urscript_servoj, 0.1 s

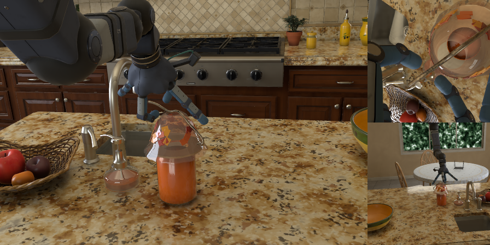R joints -1 37 63 -1 -69 -159, 627 13 1137, 51 1 -86, -81 33 -48, 30, tips 0 -23 132, 110 0 133, 0 23 132, -111 0 132. Torso joints 665. Base. Camera -204 -257 1411, 91 24 -33, 24 -97 -5
servoj([-0.0175, 0.6415, 1.1004, -0.0131, -1.2041, -2.7728])
rq_move(204)
set_thumb([0.000, -0.023, 0.132])
set_index([0.110, 0.000, 0.133])
set_middle([0.000, 0.023, 0.132])
set_ring([-0.111, 0.000, 0.132])
set_torso([0.665])
set_base([0.000, 0.000, 0.0000])

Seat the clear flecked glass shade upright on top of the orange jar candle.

servoj([-0.0155, 0.6306, 1.1351, -0.0167, -1.2280, -2.7710])
rq_move(203)
set_index([0.114, 0.000, 0.129])
set_ring([-0.115, 0.000, 0.129])
